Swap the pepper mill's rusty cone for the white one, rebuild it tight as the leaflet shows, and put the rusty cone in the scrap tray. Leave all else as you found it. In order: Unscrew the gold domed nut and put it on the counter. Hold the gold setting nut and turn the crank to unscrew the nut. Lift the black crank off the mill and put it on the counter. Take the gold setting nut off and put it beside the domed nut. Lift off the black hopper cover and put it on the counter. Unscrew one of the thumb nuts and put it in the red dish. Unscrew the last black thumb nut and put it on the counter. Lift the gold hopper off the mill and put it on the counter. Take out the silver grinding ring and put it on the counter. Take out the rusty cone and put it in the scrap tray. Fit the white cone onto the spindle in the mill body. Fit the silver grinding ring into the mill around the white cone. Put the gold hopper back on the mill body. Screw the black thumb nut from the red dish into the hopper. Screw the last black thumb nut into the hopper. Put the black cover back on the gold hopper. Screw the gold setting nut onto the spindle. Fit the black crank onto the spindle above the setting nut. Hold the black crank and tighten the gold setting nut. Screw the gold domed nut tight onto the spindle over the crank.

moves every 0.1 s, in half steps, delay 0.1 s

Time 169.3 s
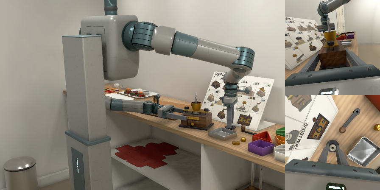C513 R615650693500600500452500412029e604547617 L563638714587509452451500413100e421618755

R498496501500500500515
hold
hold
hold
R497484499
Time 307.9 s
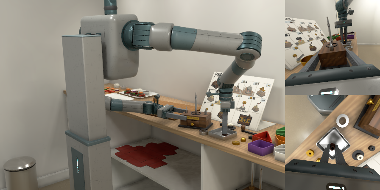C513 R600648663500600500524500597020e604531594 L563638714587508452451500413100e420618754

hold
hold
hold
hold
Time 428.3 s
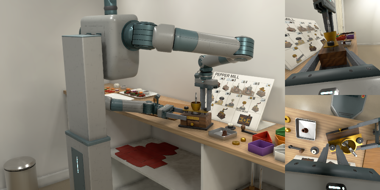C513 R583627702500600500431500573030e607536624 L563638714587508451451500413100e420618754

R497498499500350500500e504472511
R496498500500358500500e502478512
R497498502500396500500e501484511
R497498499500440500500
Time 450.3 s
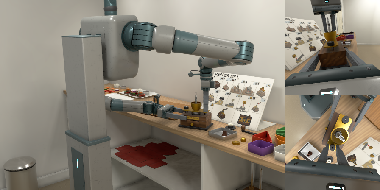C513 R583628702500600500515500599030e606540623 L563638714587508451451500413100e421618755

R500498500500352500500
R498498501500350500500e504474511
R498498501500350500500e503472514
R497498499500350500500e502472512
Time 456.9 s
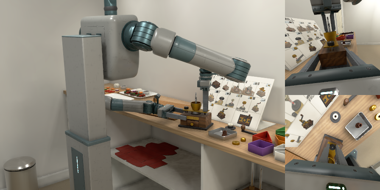C513 R583628702500600500469500405025e601559619 L563638714586509450450500413100e421618755

hold
R499498498500528500500
R499498498500554500500
R499500498500576500500
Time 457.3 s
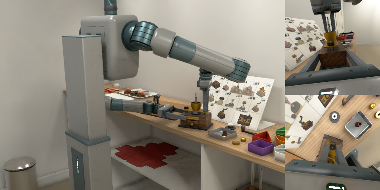C513 R583628702500600500463500407025e600559619 L563638714586509450450500413100e421618755

R497500499500582500500
R497500499500562500500
hold
hold
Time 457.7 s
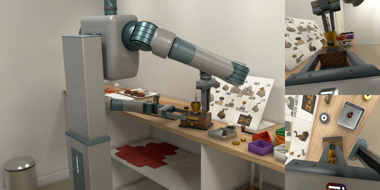C513 R583628702500600500431500428023e599562619 L563638714586509450450500413100e421618755

hold
hold
hold
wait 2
R499500498500502500515
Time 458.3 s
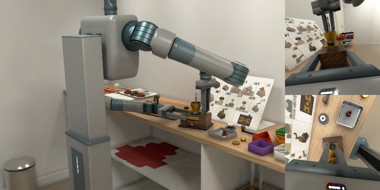C513 R583628702500600500429500430023e599563619 L563638714586509450450500413100e421618755

R499500498500502500508
hold
hold
hold
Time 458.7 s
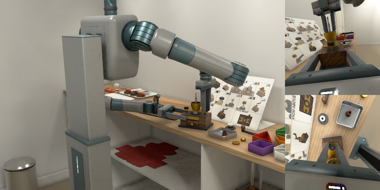C513 R583628702500600500428500430031e599563619 L563638714586509451450500413100e421618755

hold
R498492501500492500503
R501480502500478500500e508480507
R501470502500466500500
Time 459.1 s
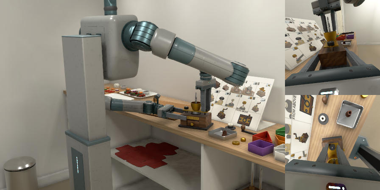C513 R583627702500600500429500429034e599563619 L563638714587509451451500413100e421618755

R501464502500458500500
R498468501500462500500
R498478501500474500500
hold
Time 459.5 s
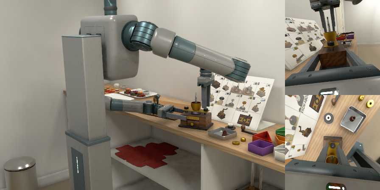C513 R584623703500600500444500417034e601559620 L563638714587509451451500413100e421618755

hold
hold
hold
R531494494500498500504
R564494487500498500510
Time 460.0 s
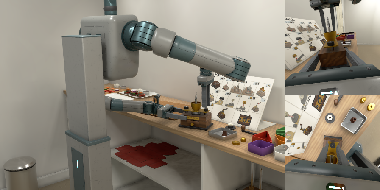C513 R583622703500600500448500414034e601558620 L563638714587509451451500413100e421618755

R596508475500498500500
R610530467500498500500
R617546464
R615554463502498499500e500498468
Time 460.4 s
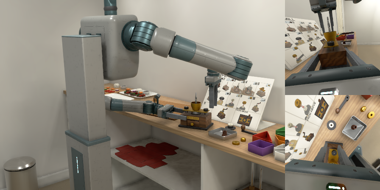C513 R595623700500600500450500414044e602556615 L563638714587509451451500413100e421618755

R592552471501496497500
R566550479
R543546487501496497500
R534544490
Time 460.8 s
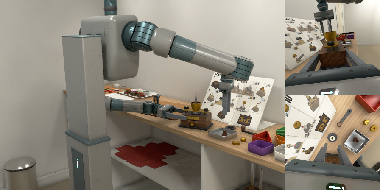C513 R611631695499600500451500413044e601556611 L563638714587508451451500413100e420618755

R521530493
hold
hold
hold
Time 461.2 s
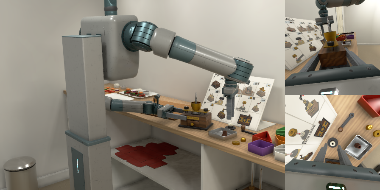C513 R616637694500600500452500412044e601558611 L563638714587508451451500413100e420618755

hold
R499516498
R499532498
R499546498
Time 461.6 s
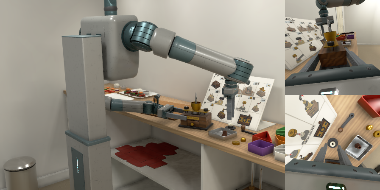C513 R616638694500600500452500412044e600558611 L563638714587509451451500413100e421618755

R499548498500500500503
R499542498
R498532497500500500493
R498526497
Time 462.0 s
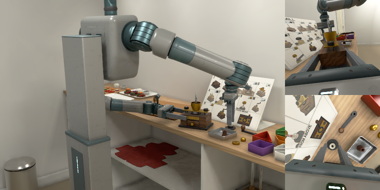C513 R616644693500600500452500412047e599562611 L563638714587509451451500413100e420618755

R496522498
R496516498
hold
hold
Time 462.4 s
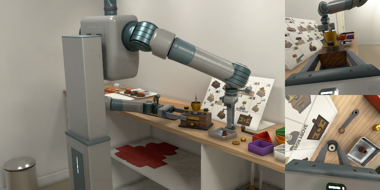C513 R616649693500600500452500412040e598564612 L563638714587509451451500413100e421618755

R498498501500500500472
hold
hold
hold
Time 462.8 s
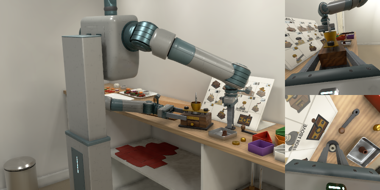C513 R616650693500600500452500412029e598564612 L563638714587509451451500413100e421618755

hold
hold
R497474499500484500500
R496448500500468500500
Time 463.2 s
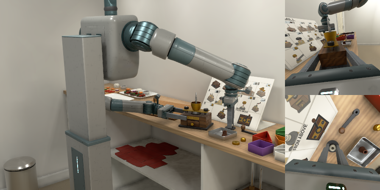C513 R616650693500600500452500412029e598564612 L563638714587508451451500413100e420618755

R490414503500454500500e519452494
R484394504500450500500e522442494
R479378507500448500500
R473374509498448501500
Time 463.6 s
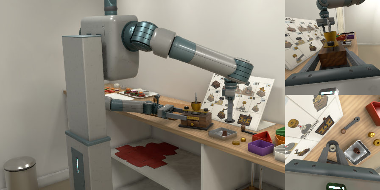C513 R614637694500600500473501404029e600558610 L563638714587508452451500413100e420618755

R461380517498448501500
R446390526498448501500
R432400534500448500500
R424408536500448500500
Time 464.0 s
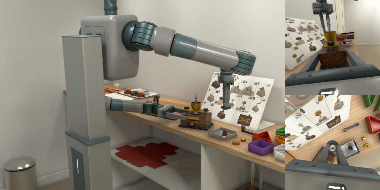C513 R608619697500600500502500400029e603549611 L563638714587508451451500413100e420618755

R421410535500448500500e511460544
R418416535498448501500
R411428530498448501500
R403444523500448500500
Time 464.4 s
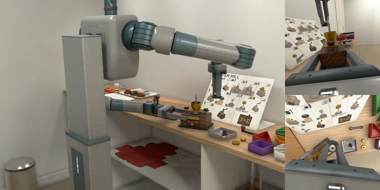C513 R597605702500600500530500404029e605543617 L563638714587508451451500413100e420618754

R396454520500448500500
R400460518500448500500
R413472517498448501500
R429488517498448501500
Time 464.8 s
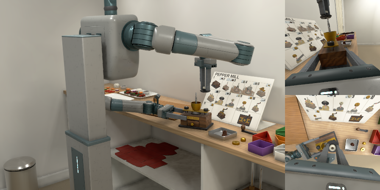C513 R581598706501600500555500417029e606541624 L563638714587508451451500413100e421618754

R444500515498448501500
R455508514501448502500
R466514510501448502500
R481518506501450502500
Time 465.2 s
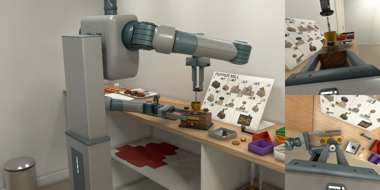C513 R573598708500600500574500433029e605541631 L563638714587508451451500413100e421618754

R490514503500464500500
hold
hold
hold
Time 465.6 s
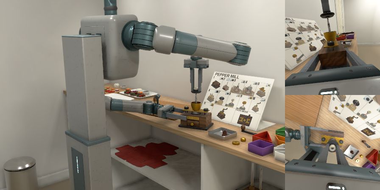C513 R571600709500600500587500451029e605542632 L563638714587508451451500413100e421618754

R497498499500498500500
hold
hold
R499500498
R499502498
